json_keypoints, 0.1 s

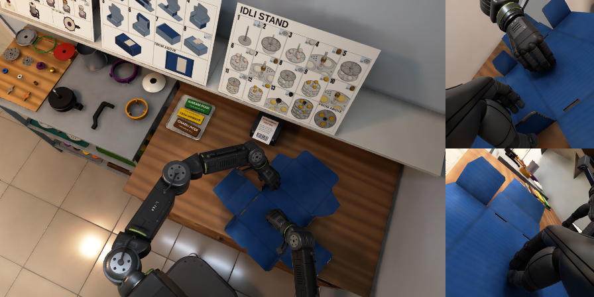R 521 -16 817, 4 17 -99, 20 97 17, 2, tips 13 30 104, 17 45 106, 3 44 106, -11 45 103, -23 47 92. L 615 88 866, 3 0 -100, -1 100 0, 39, tips 13 -14 104, 18 -65 105, 3 -66 105, -10 -66 102, -23 -68 92. Base. Camera 250 -7 2122, 27 24 -93, 67 -74 0
{"right": {"points": [516.4, -35.6, 935.0, 518.6, -26.3, 814.9, 522.9, -5.0, 818.7], "thumb": [13.3, 29.8, 104.1], "index": [17.4, 45.3, 105.8], "middle": [3.4, 43.5, 105.8], "ring": [-10.6, 44.7, 102.5], "little": [-23.4, 46.7, 92.0]}, "left": {"points": [611.0, 87.8, 986.2, 614.4, 117.2, 866.2, 614.8, 57.8, 866.3], "thumb": [12.6, -13.5, 104.1], "index": [17.6, -65.4, 105.2], "middle": [3.4, -65.7, 105.3], "ring": [-10.0, -66.5, 101.8], "little": [-23.0, -68.1, 92.0]}, "base": [0.0, 0.0, 0.000]}

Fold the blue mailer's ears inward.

{"right": {"points": [515.1, -35.8, 922.1, 517.4, -25.8, 802.2, 521.4, -6.4, 805.5], "thumb": [12.6, 32.5, 104.3], "index": [17.4, 42.4, 105.6], "middle": [3.4, 42.9, 105.6], "ring": [-10.6, 42.6, 102.4], "little": [-23.1, 44.0, 91.9]}, "left": {"points": [611.3, 87.0, 977.3, 614.8, 116.9, 857.3, 615.3, 56.9, 857.4], "thumb": [12.5, -13.0, 104.0], "index": [17.5, -65.9, 104.9], "middle": [3.4, -65.5, 105.0], "ring": [-10.0, -67.0, 101.8], "little": [-23.6, -67.3, 91.3]}, "base": [0.1, 0.1, 0.000]}
